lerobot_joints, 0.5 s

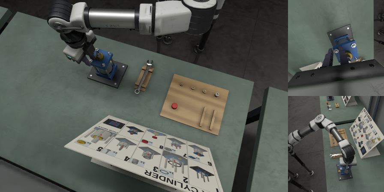R joints -19 107 88 92 73 91 24, 715 -253 139, 0 0 -100, -99 12 0, 20. Torso joints 605. Base. Camera 970 97 747, -29 -16 -94, -35 94 -5
{"j1.pos": -19.3, "j2.pos": 107.1, "j3.pos": 87.9, "j4.pos": 91.5, "j5.pos": 73.0, "j6.pos": 91.5, "j7.pos": 24.2, "grip.pos": 18, "t1.pos": 604.7, "forward.pos": 0.0, "left.pos": 0.0, "turn_left.pos": 0.0}

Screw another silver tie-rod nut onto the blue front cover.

{"j1.pos": -19.4, "j2.pos": 109.5, "j3.pos": 90.2, "j4.pos": 91.5, "j5.pos": 70.4, "j6.pos": 89.3, "j7.pos": -37.8, "grip.pos": 18, "t1.pos": 604.2, "forward.pos": 0.0, "left.pos": 0.0, "turn_left.pos": 0.0}
